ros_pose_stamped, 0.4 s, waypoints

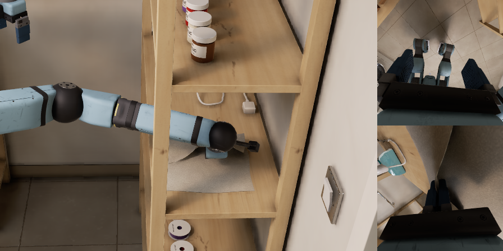R 747 -588 938, 51 52 -68, -49 -48 -73, 2. L 545 -5 1131, 0 0 -100, 0 -100 0, 94. Camera -374 -1369 2002, 64 49 -60, 64 -76 6
right_pose: {position: {x: 0.7474, y: -0.5883, z: 0.9380}, orientation: {x: -0.847, y: 0.353, z: -0.151, w: 0.367}}
right_gripper: {position: 0.0020}
left_pose: {position: {x: 0.5455, y: -0.0045, z: 1.1314}, orientation: {x: -1.000, y: 0.000, z: 0.000, w: 0.000}}
left_gripper: {position: 0.0940}

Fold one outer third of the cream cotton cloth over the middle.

right_pose: {position: {x: 0.7541, y: -0.5812, z: 0.9285}, orientation: {x: -0.843, y: 0.350, z: -0.157, w: 0.377}}
right_gripper: {position: 0.0006}
left_pose: {position: {x: 0.5454, y: -0.0046, z: 1.1314}, orientation: {x: -1.000, y: 0.000, z: 0.000, w: 0.000}}
